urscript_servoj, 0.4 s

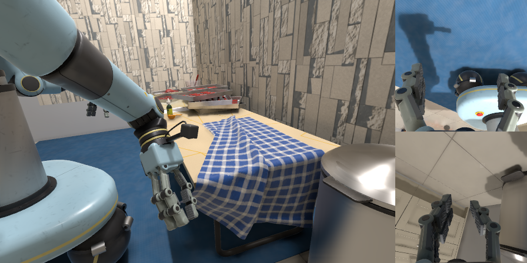R joints -31 36 110 -3 -87 -64, 78 -527 318, -33 -57 -75, 94 -14 -30, 31. L joints 31 0 89 0 -114 0, 465 241 359, -24 0 -97, 0 -100 0, 104. Torso joints 90. Camera -158 -704 582, 82 47 -32, 48 -88 -7
servoj([-0.5383, 0.6205, 1.9140, -0.0447, -1.5188, -1.1232]) # right
rq_move(180) # right
servoj([0.5420, 0.0009, 1.5595, 0.0024, -1.9837, 0.0007]) # left
rq_move(0) # left
set_torso([0.090])

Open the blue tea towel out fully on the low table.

servoj([-0.5444, 0.6332, 1.9271, -0.0293, -1.5261, -1.1193]) # right
rq_move(165) # right
